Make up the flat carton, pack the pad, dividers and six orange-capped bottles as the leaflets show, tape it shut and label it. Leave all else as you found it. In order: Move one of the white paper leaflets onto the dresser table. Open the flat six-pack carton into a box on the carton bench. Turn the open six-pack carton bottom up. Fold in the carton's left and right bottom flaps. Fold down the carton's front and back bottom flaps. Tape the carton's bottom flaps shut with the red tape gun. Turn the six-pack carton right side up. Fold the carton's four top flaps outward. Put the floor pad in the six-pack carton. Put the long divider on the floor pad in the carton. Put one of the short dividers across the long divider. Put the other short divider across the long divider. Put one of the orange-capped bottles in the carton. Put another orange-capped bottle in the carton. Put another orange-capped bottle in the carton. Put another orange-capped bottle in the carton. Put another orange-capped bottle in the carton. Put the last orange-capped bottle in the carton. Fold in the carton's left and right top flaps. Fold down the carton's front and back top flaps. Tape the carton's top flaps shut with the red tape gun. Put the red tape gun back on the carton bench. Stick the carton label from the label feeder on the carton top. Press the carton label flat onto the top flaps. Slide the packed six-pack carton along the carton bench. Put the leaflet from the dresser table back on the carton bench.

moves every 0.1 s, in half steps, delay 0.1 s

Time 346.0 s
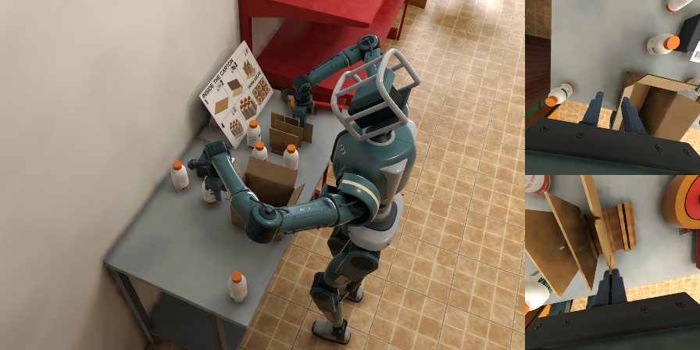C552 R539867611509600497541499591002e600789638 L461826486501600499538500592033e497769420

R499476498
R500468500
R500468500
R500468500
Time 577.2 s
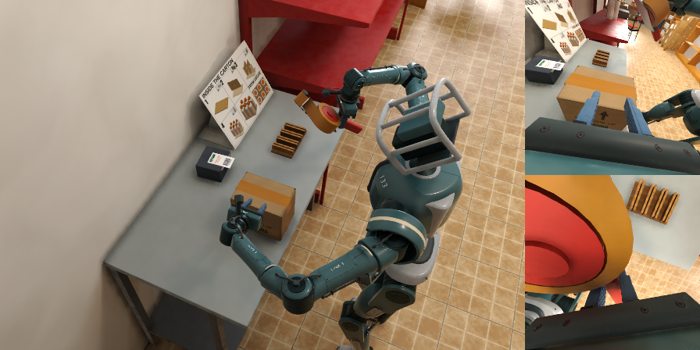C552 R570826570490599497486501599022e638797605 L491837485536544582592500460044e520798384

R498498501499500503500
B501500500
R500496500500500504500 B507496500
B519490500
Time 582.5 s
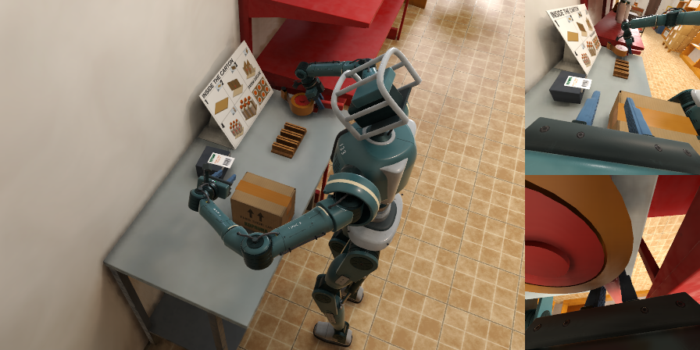C552 R565888662548587486525501597022e601815635 L464837517536544583592500460044e492798416

R498500501
R498504501
R499506498
R499506498
R500506500
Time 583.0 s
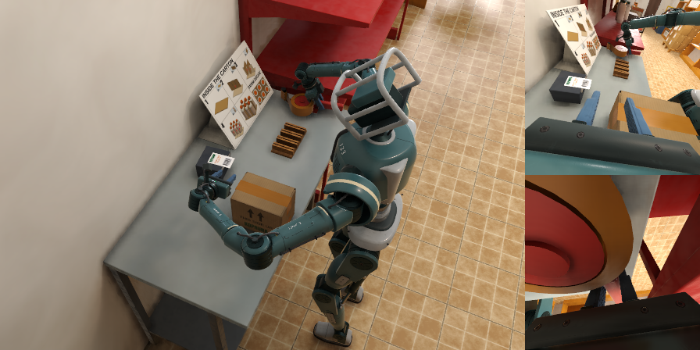C552 R565889662548587486525501597022e600815635 L464837517536544582592500460044e492798416

R500506500
R500506500
R498506501
R498504501
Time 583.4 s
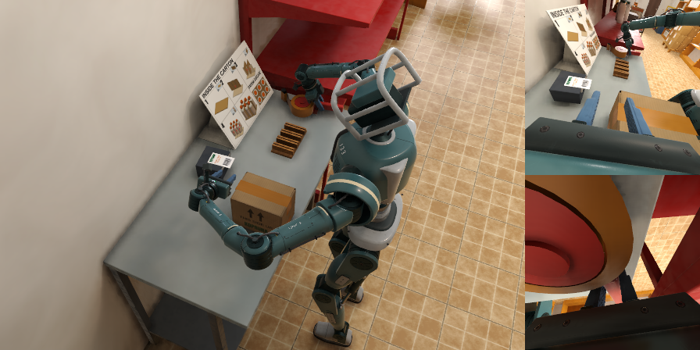C552 R565891662548587486526501597022e600816635 L464837517536544583592500460044e492798416

R497504499
hold
R500498500
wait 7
R502500499499500498515
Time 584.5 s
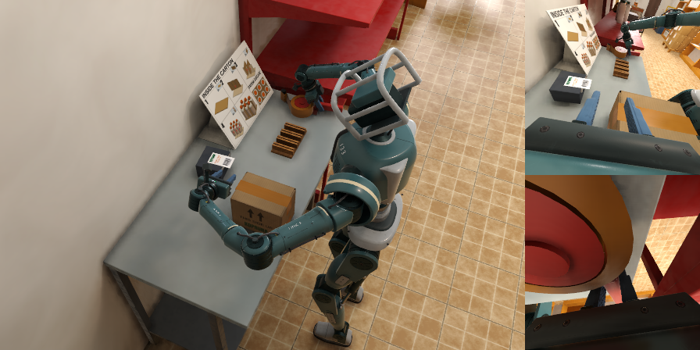C552 R565892662547587486525501597022e600816635 L464837517536544583592500460044e492798416

R502500499499500498509
R500502500500500500500
hold
R500500500500500500515
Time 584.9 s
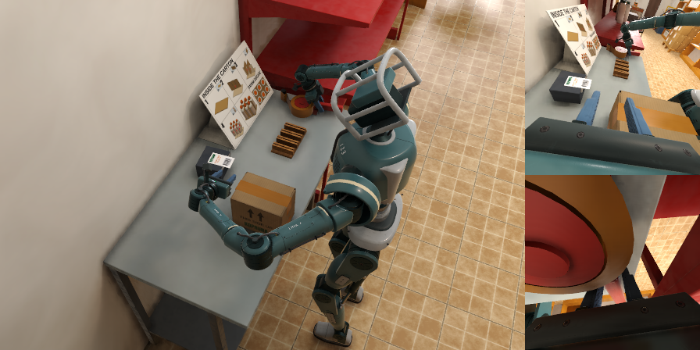C552 R565892663548587486525501597031e599816635 L464837517536544583592500460044e492798416

hold
hold
hold
R497498499
R492484501
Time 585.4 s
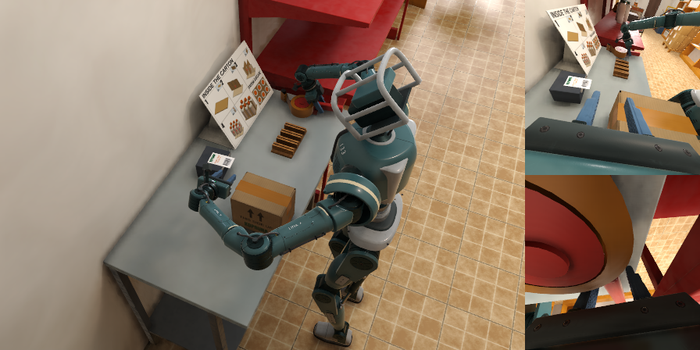C552 R565892662548587486525501597046e599816635 L464837517536544583592500460044e492798416

R482468503500500500503
R472450505
R463438505501498502500
R456432494501492508500
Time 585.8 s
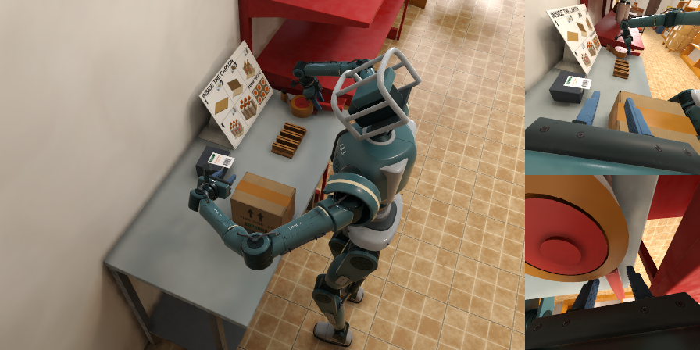C552 R562885663548587486525501597049e598815635 L464837517536544583592500460044e492798416

R454434483501488513500
R472458486499492509500
hold
hold
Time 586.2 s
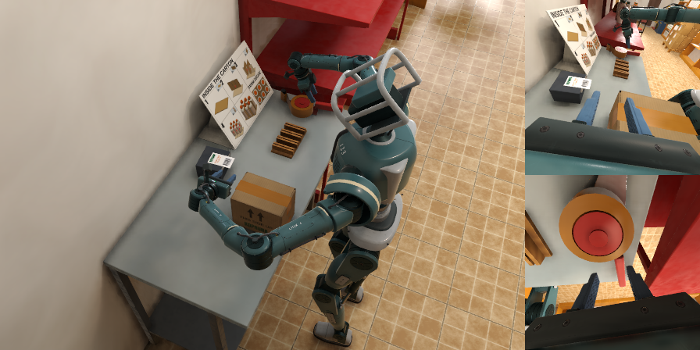C552 R554873661543590490519502598049e598811636 L464837517536544583592500460044e492798416

R500502500500500500500
hold
R498496494501498502503e507506501 Le501508497
R485478480500490511500
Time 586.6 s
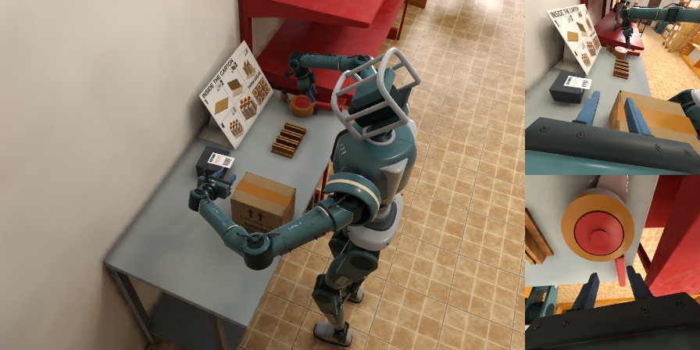C552 R554873661543590490519502598049e598811636 L464837517536544583592500460044e493799416

R467456462500480522497
R458444452501476528500
R459446448501476528493
R459452450502476525500
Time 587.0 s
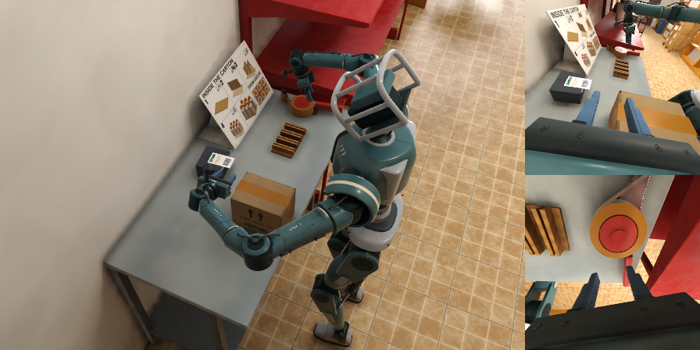C552 R548865654531595495507503600046e603809637 L464837517536544583592500460044e493799416

R456456447502474525500
R459464450503472523500
R463472453505472522500
R462480455506470519500
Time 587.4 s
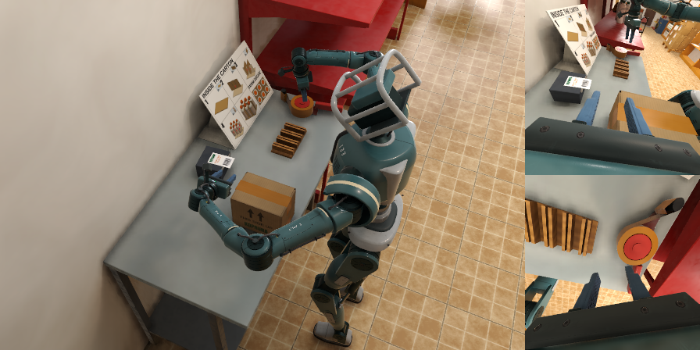C552 R539855642512599502485500599045e607806637 L464837517536544583592500460044e493799416

R462488457507470517497
R462492457509468516507
R465496458511468515500
R468498459511468515500
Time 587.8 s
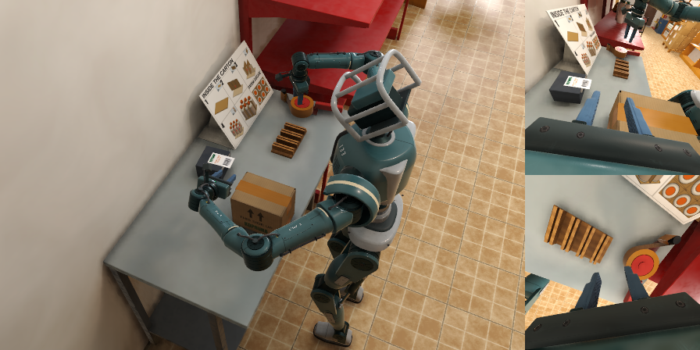C552 R531853633498600509463491593042e606807637 L464837517536544583592500460044e493799416

R468500459511468515500
R468500459511468515500
R467500458510468513497
R467500458510468513500
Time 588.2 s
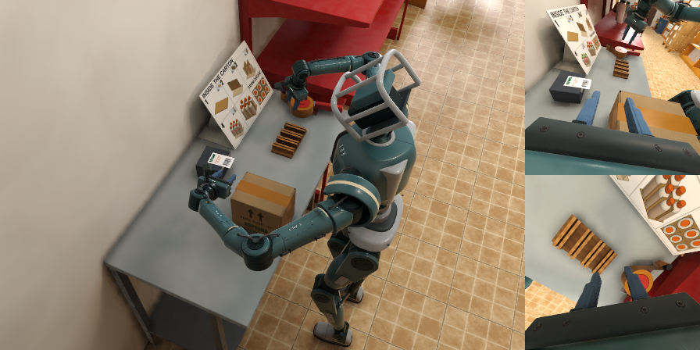C552 R525852624485598516444478580042e604808637 L464837517536544583592500460044e493799416

R465500458511468515496e487502499
R468500459511470515500
R468498459511470515500
R467498458510468513500
